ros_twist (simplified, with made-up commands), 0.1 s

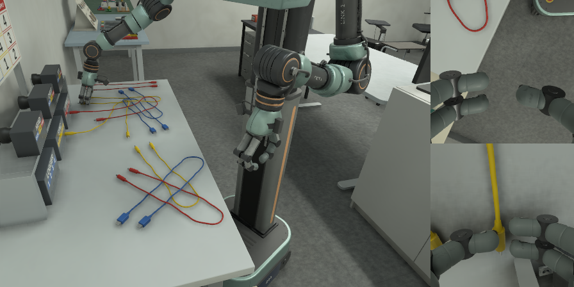R 354 -638 7, 27 -7 -96, 62 77 12, 8, tips 0 -11 126, 12 14 128, -12 14 128. L 351 273 169, 9 0 -100, -99 8 -9, 23, tips 0 21 130, 12 -20 131, -12 -20 131. Base. Camera 838 587 580, -62 -57 -53, -70 71 5

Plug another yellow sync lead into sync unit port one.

right_twist: {linear: {x: -0.001, y: 0.003, z: -0.004}, angular: {x: 0.00, y: 0.00, z: 0.00}}
right_gripper: {position: 0.014}
right_thumb: {thumb_x: 0.000, thumb_y: -0.060, thumb_z: 0.034}
right_index: {index_x: 0.000, index_y: 0.039, index_z: 0.024}
right_middle: {middle_x: 0.000, middle_y: 0.038, middle_z: 0.024}
left_twist: {linear: {x: 0.000, y: 0.000, z: 0.000}, angular: {x: 0.00, y: 0.00, z: 0.00}}
left_gripper: {position: 0.023}
left_thumb: {thumb_x: 0.000, thumb_y: 0.000, thumb_z: 0.000}
left_index: {index_x: 0.000, index_y: 0.000, index_z: 0.000}
left_middle: {middle_x: 0.000, middle_y: 0.000, middle_z: 0.000}
cmd_vel: {linear: {x: 0.000, y: 0.000}, angular: {z: 0.00}}
